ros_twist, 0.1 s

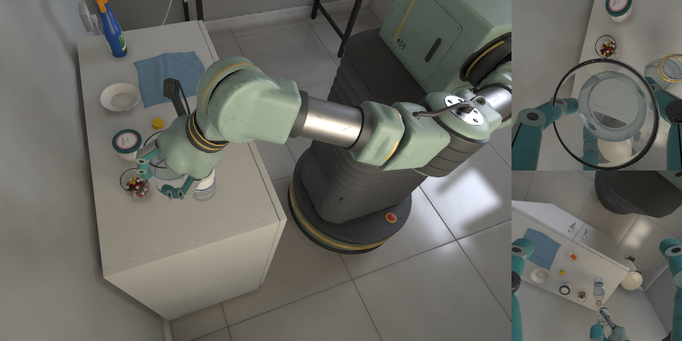R 376 -77 1335, 0 0 -100, 0 100 0, 142, tips 0 -82 147, 71 41 147, -71 41 147. L 747 185 1038, 44 -27 -86, -71 -69 -15, 62, tips 0 60 151, 19 -22 149, -19 -21 149. Camera 725 486 1508, -22 -47 -86, -94 33 6

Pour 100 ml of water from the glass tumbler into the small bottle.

right_twist: {linear: {x: 0.000, y: 0.000, z: 0.000}, angular: {x: 0.00, y: 0.00, z: 0.00}}
right_gripper: {position: 0.142}
right_thumb: {thumb_x: 0.000, thumb_y: 0.000, thumb_z: 0.000}
right_index: {index_x: 0.000, index_y: 0.000, index_z: 0.000}
right_middle: {middle_x: 0.000, middle_y: 0.000, middle_z: 0.000}
left_twist: {linear: {x: -0.038, y: 0.019, z: -0.009}, angular: {x: 0.37, y: 0.06, z: -0.02}}
left_gripper: {position: 0.048}
left_thumb: {thumb_x: 0.000, thumb_y: 0.000, thumb_z: 0.000}
left_index: {index_x: 0.000, index_y: 0.000, index_z: 0.000}
left_middle: {middle_x: 0.000, middle_y: 0.000, middle_z: 0.000}
